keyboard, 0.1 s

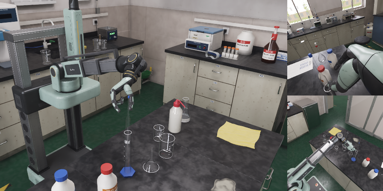R -64 467 869, 27 70 -66, -93 0 -37, 19, tips 15 23 124, 15 71 125, 6 44 74, -10 40 66. Camera 763, 1 43 90, 100 -3 0

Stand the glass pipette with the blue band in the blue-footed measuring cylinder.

> a4 r12 w10
